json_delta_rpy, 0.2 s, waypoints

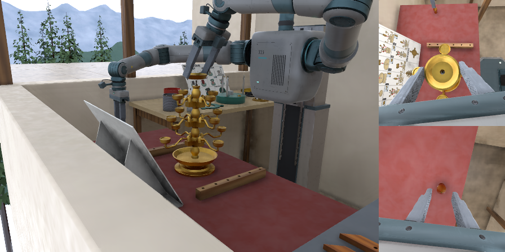R 628 -475 87, 0 0 -100, 0 -100 0, 48. L 537 1 364, 8 -48 -87, -99 -17 0, 82. Base. Camera 1184 852 463, -57 -78 -26, -81 59 1

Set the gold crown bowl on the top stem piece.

{"right": {"position": {"x": 0.0, "y": 0.1, "z": 0.0}}, "left": {"position": {"x": 0.4, "y": 0.0, "z": -11.4}, "rotation": {"roll": 0.3, "pitch": -0.1, "yaw": 0.0}, "grip": 0.57}, "base": {"forward": -0.5, "left": 0.5, "turn_left": 0.0}}
